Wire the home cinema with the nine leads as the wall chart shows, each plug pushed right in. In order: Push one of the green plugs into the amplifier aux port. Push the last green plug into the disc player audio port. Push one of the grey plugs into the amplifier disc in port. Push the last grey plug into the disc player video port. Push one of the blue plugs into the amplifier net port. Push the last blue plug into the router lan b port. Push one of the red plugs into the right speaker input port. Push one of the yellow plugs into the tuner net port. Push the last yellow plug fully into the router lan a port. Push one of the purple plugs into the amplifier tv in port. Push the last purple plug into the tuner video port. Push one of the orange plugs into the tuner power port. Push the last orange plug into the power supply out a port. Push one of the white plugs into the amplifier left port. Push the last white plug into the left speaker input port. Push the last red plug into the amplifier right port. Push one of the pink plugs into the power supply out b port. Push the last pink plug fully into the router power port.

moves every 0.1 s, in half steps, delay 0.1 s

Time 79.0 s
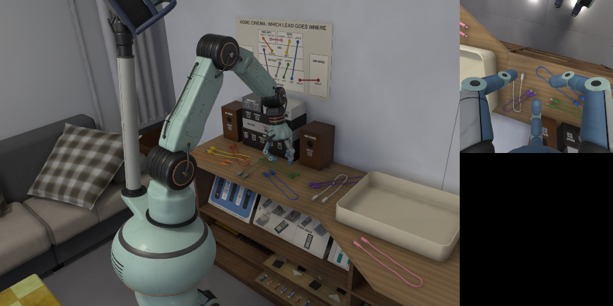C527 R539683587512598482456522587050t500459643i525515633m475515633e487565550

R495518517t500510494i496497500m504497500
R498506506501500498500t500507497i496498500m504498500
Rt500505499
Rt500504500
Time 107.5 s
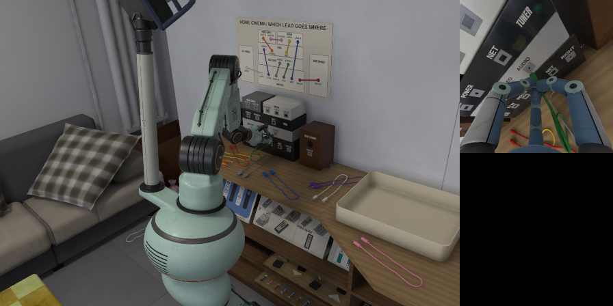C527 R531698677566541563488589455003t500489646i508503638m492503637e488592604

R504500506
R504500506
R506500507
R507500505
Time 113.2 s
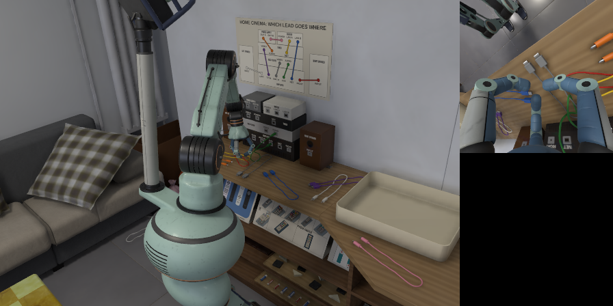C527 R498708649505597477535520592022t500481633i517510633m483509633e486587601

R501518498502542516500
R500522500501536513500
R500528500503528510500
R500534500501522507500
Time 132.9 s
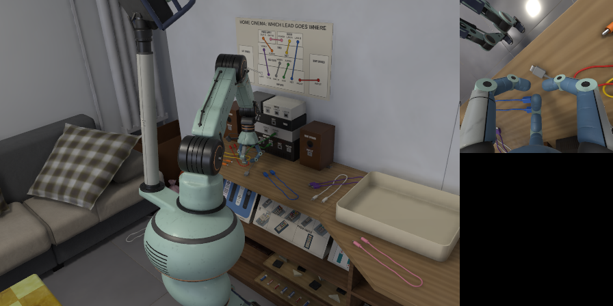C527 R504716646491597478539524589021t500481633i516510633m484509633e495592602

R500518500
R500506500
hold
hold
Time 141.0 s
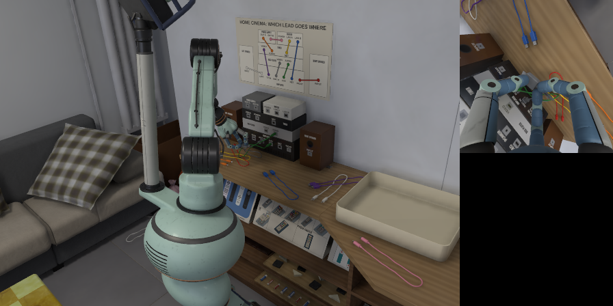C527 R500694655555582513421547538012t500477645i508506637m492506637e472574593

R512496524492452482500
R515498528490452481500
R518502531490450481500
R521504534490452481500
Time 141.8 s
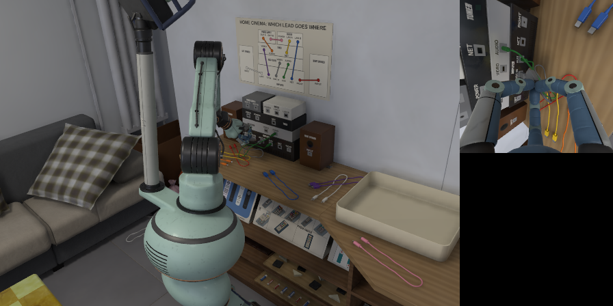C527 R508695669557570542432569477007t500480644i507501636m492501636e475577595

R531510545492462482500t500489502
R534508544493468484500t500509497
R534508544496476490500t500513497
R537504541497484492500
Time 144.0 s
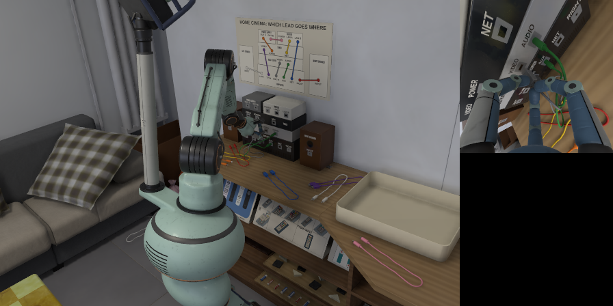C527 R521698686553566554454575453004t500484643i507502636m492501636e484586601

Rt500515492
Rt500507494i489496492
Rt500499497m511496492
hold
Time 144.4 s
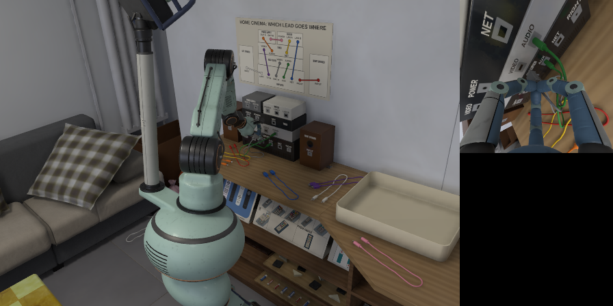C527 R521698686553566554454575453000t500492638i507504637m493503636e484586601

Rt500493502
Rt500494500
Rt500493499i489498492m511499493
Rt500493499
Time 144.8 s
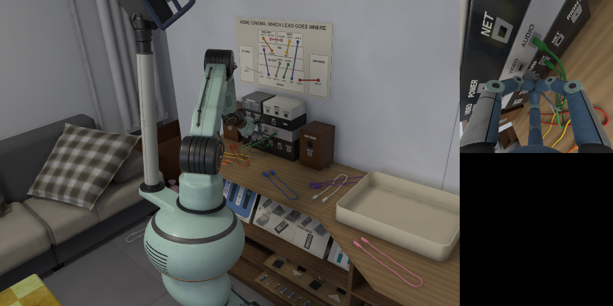C527 R521698686553566554454575453004t500485638i507501636m493501636e484586601

Rt500500499i489499493
Rt500504500
R503500503499498502500
R505502509
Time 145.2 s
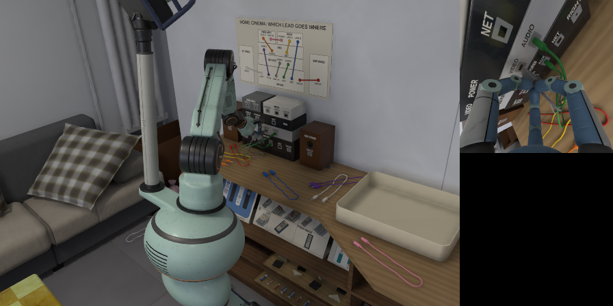C527 R521698686552566554454575453003t500485637i507502636m493501636e484586601

R507504509501498503500t500503501
R507504509500496504500t500506498
R505502509t500508496
R502502505t500508495
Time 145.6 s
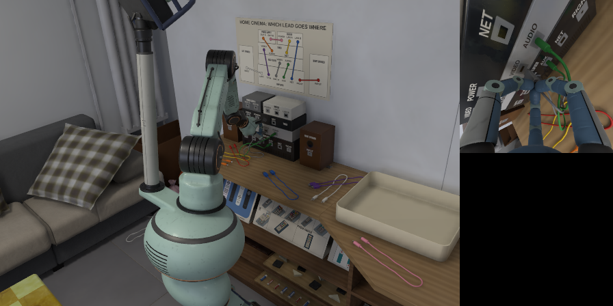C527 R522698688550567555454574452002t500487638i507503636m493502636e486587601

Rt500506495
Rt500502497
hold
Rt500496504
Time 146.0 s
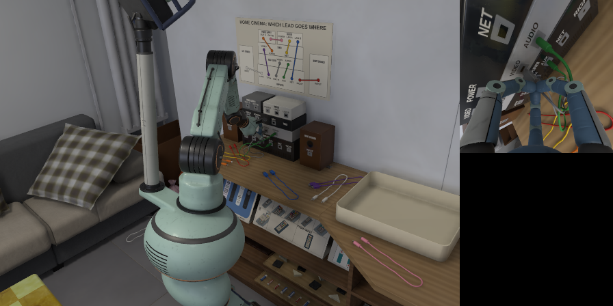C527 R522699689549567555454574451000t500491635i507503636m493502636e486587601

hold
R502498501
R503498503t500499501
R503498503t500499498
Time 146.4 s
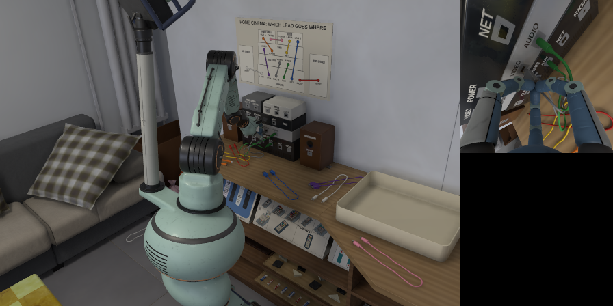C527 R522698689549567555454574452002t500488638i507503636m493502636e486587601

R504498502t500498498
R506498502t500499501
R505500504t500500502
R504502506t500502501
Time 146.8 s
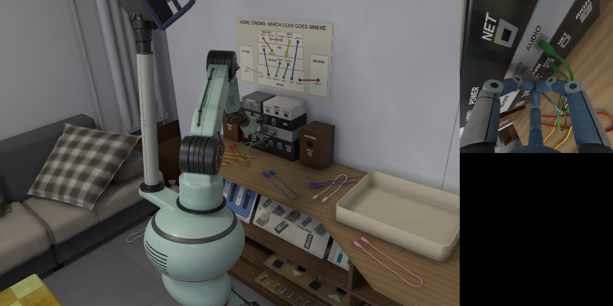C527 R523698689549567555454574451003t500486638i507503636m493502636e486588601

R506502507t500503499
R506500507t500505496
R507500505
hold
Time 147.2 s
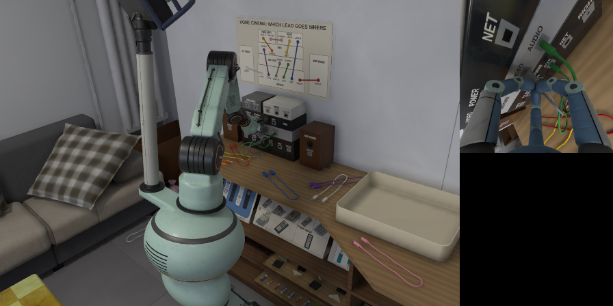C527 R524698690549567555454574451001t500490636i507504636m493503636e487588602

Rt500497504
Rt500497504
Rt500497503
hold
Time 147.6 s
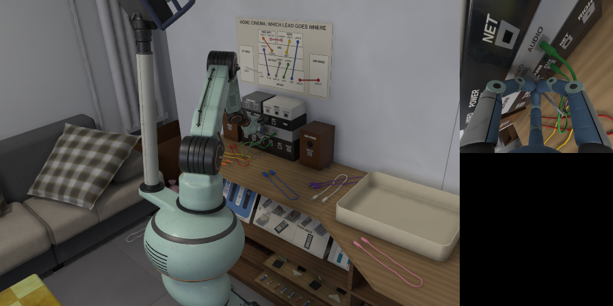C527 R524698690549567555454574451001t500489637i507504636m493503636e487588602

R504500506t500496500
R506500507t500495499
R509498510
R511498511t500501502
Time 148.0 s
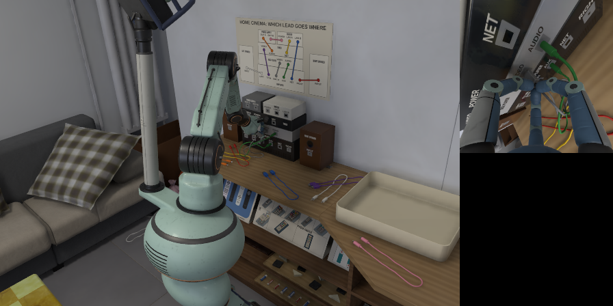C527 R524698691549567555454574451004t500486637i507504636m493503636e487588602

R513498512
R511498511
R509498510t500500501
Rt500501499
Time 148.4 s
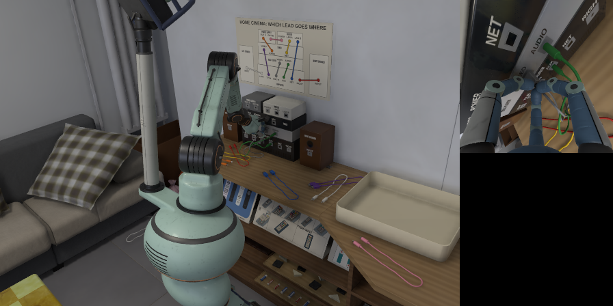C527 R525698692549567555454574451004t500487639i507505636m493504636e487589602

Rt500500499
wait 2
Rt500503495i502499496m499500496
R508496507t500494495i511504495m490506495
R500488500500500500500t500493496i513505495m488506495
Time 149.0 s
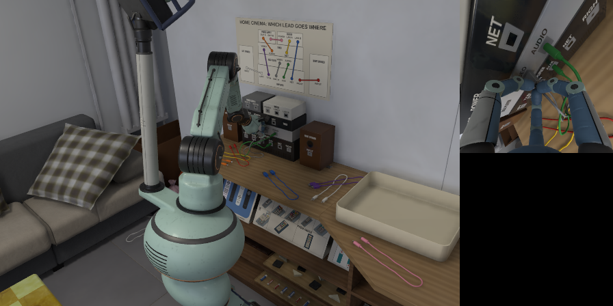C527 R525698692549567555454574451004t500488637i507506636m492505636e488589602

R489476485498498499500m489506496
R479464468495492496500i503502500m496502500
R475460455491486494500i499500502m501500502
R484470448485474494500
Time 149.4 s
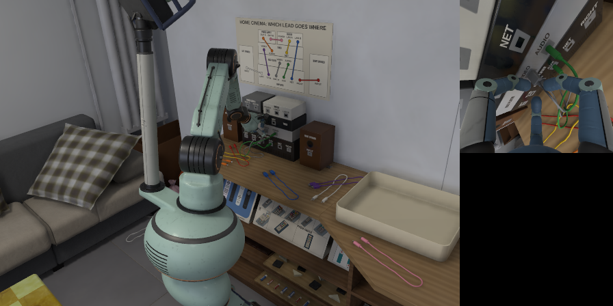C527 R524693689549568555456574449025t500481633i519510631m481511630e487584599

R497488449480464492500m502499501
R506502453476460490500
R510510454476460490500
R514518456475458492500
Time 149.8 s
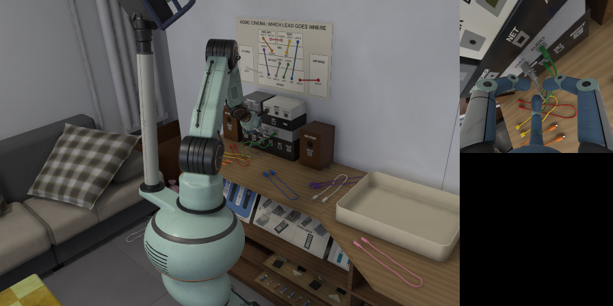C527 R522689678540572557475568431023t500481633i517510633m483510632e488575591

R520524452475460498500
R528532436476474516500
R536540422475490531500
R538544416476490533500
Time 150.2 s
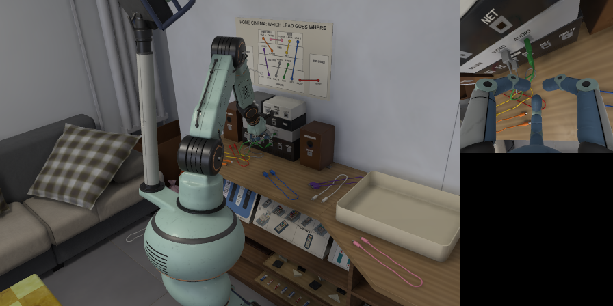C527 R525695667524582551495554416022t500481633i517510633m483510632e495573586

R534542421477484530500
R526536437481472516500
R520530450483460504500
R515526463486456498500
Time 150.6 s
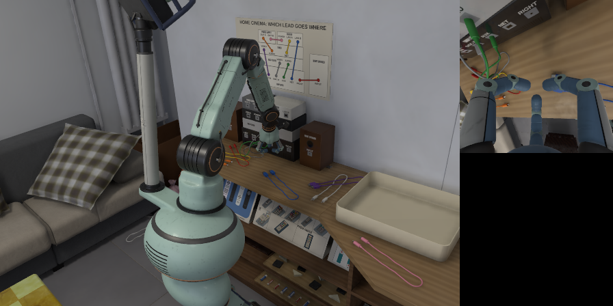C527 R532704650501592538498538408022t500481633i517510633m483510632e505575582

R515526469486458498500
R511528472487462499500
R510532476490468498500
R507536483494476500500
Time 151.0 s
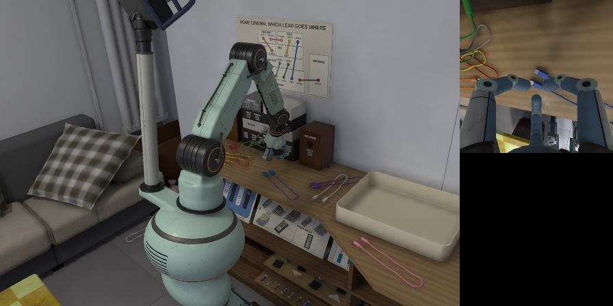C527 R534710643492596527528529408022t500481633i517510633m483510632e510579583

R505542489496482498500
R503538493496486498500
R501528498499492497500
R500516500501496498500
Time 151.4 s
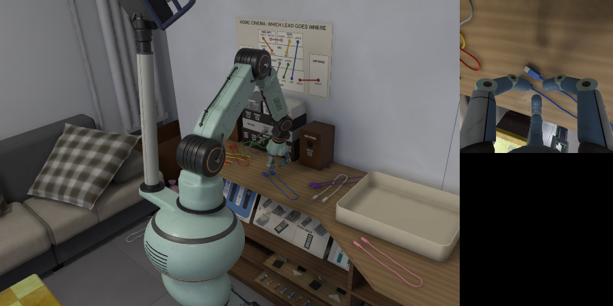C527 R535718640489597522542525412022t500481633i517510633m483510632e514585586

hold
R500500500
hold
Rt500488505
Rt500477509
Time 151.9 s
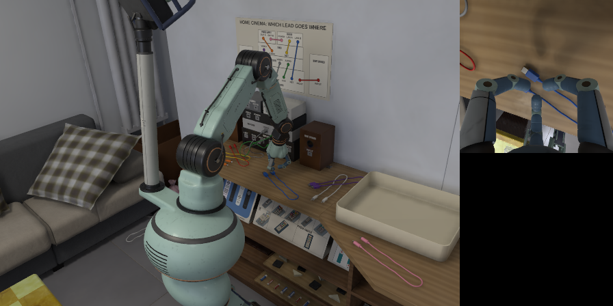C527 R535720640489597522543525413023t500481633i517510633m483510632e514586587

Rt500477507
Rt500481504
hold
hold
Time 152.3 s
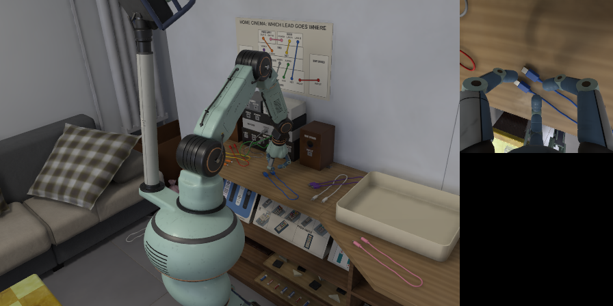C527 R535720640489597522543525413039t500456641i517510633m483510632e514586587

hold
Rt500501499
hold
hold
R497514503498506499500t500501499
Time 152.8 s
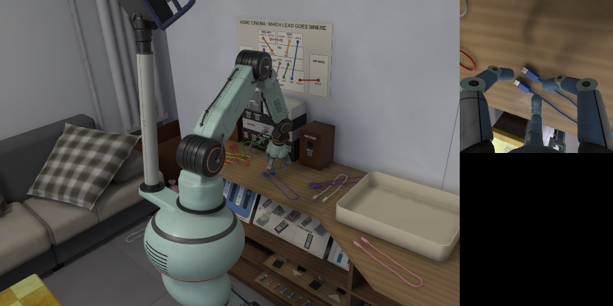C527 R535720640489597522543525413042t500452641i517510633m483510632e514586587

R495528507498510499500
R495534507500510500500
R498532504500506500500
R500528500
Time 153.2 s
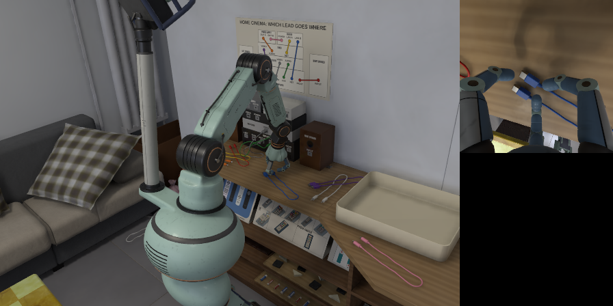C527 R535726641491597522538524411041t500453640i517510633m483510632e515590589

R500518500
R500510500
hold
hold
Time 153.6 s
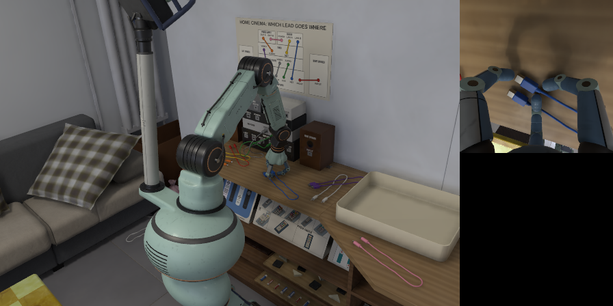C527 R535729641491597522538524410041t500453640i517510633m483510632e516593591

hold
Ri493496502m507496502
hold
Ri493496501m507496502
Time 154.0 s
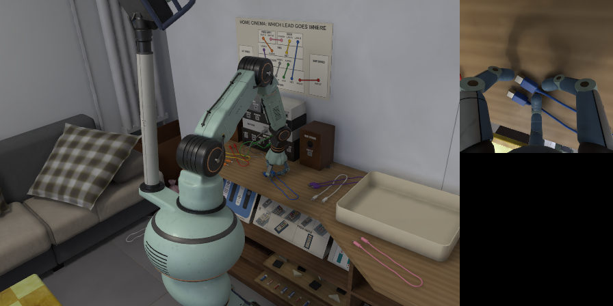C527 R535729641491597522538524411037t500453640i514508634m486509634e516593591

Ri491495498m509495498
Ri490495497m509494497
Ri490495496m510494496
Ri488496494m511495495
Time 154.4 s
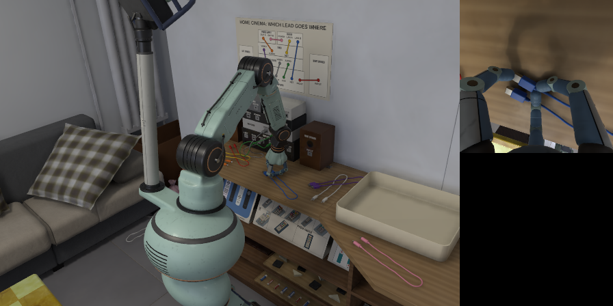C527 R535729641491597522538524411028t500453640i508503635m491504635e516593591

Rt500502498m511496493
Rt500500498m511497493
Rt500500498
Rt500501498
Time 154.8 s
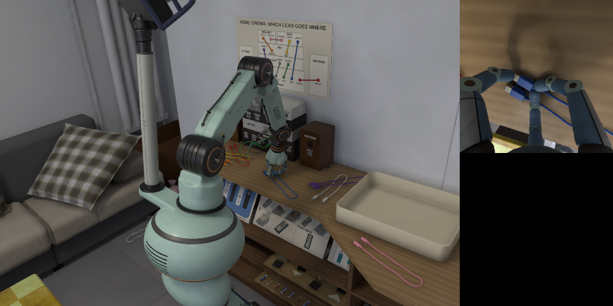C527 R535729641491597522538524411026t500453638i508501635m492502635e516593591

hold
R500498500
R499488502
R499474502
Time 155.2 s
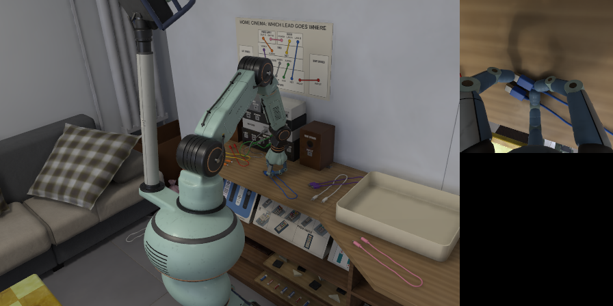C527 R535729641491597522538524410025t500454637i508501635m492502635e516593591

R500460500
R499456497
R499460497
R500470500
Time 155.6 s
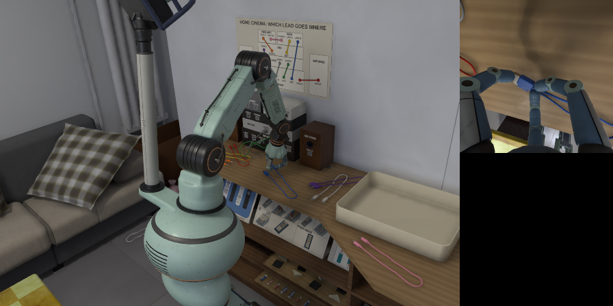C527 R534720641491597522538524411025t500454637i508501635m492502635e514587588

R501482503
hold
R500500500
hold
hold
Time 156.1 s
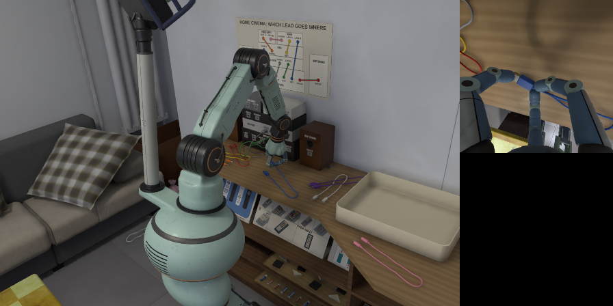C527 R535717641491597522538524411025t500454637i508501635m492502635e513584586

hold
Rt500516501
Rt500517501
Rt500519499
Rt500522494
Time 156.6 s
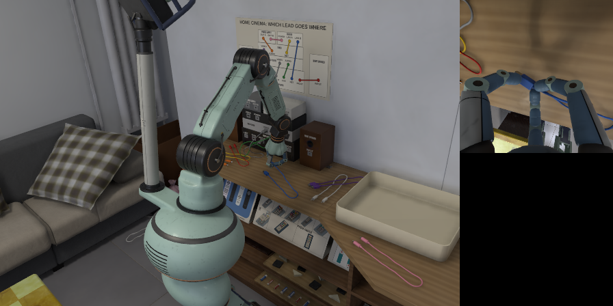C527 R535717641491597522538524411017t500466639i508502636m492502636e513584586

Rt500522494i489497493
Rt500522493m511494492
Rt500522492i490492491m511491491
hold
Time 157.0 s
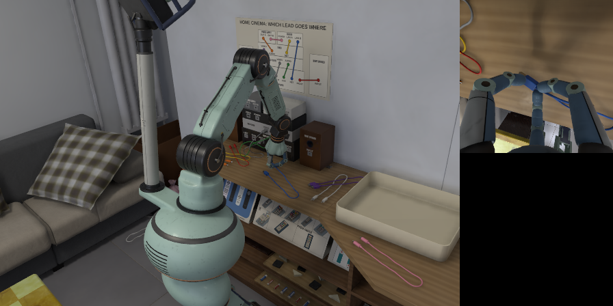C527 R535717641491597522538524411016t500472641i507507637m492507637e513584586

hold
hold
hold
hold
R499486502500504500500
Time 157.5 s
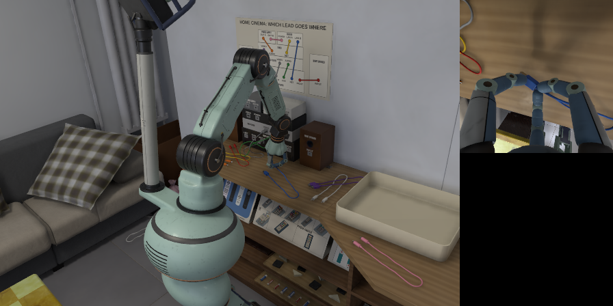C527 R535717641491597522538524411015t500474643i507507637m492507637e513584586

R498470504502510501500
R497466507504520500500
R494470510506530496500
R492472514509540495500
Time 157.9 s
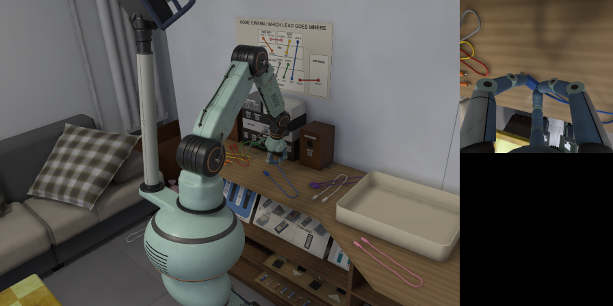C527 R534712642493597524530525408015t500474643i507507637m492507637e511581584

R491474518513544495500
R487472527519536486500
R485472533523526475500
R482482538525518469500
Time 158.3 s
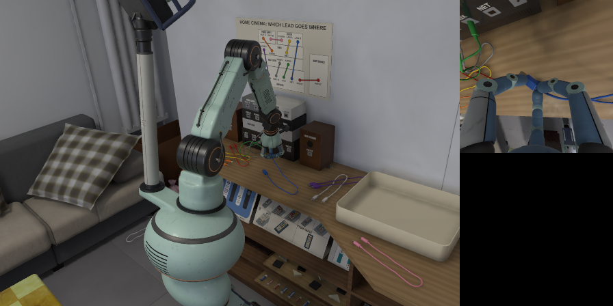C527 R532705647510593536504536407014t500474643i507507637m492507637e502574583

R482496540525516469500
R483508536526526483500
R489514526526538495500
R492522520526542504500
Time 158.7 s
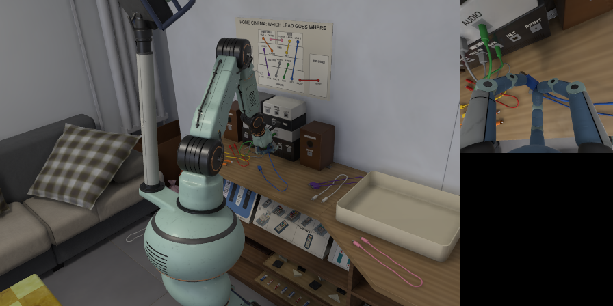C527 R530705655532582548495552415015t500474643i507507637m492507637e497577588

R491526522527540507500
R492528525528538505500
R496528526528536505500
R500526526526532504500
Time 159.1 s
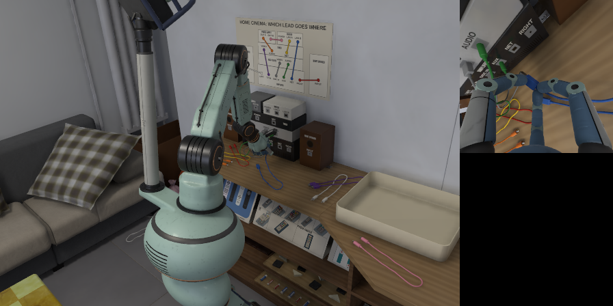C527 R528710660544573552469567433015t500474643i507507637m492507637e494585597

R506524528523526503500
R517518533516518502500
R524514536512512503500
R525508529506508502500
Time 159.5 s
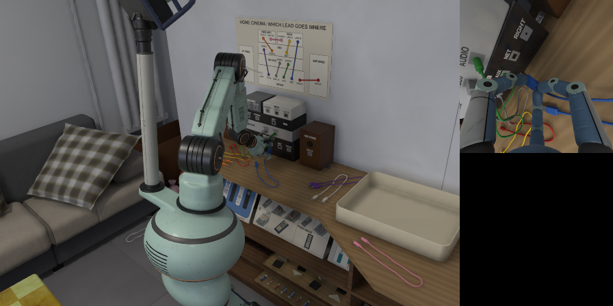C527 R530714666551567554457574449015t500474643i507507637m492507637e494591601

R520502521502504501500
R511500511
hold
hold
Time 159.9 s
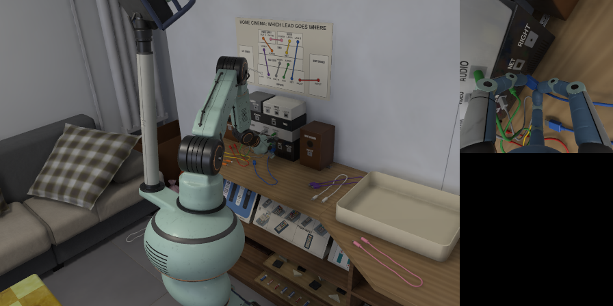C527 R535715671553566554454575452015t500474643i507507637m492507637e495594603

R500498500502500501500
hold
R500500500
Rt500510498
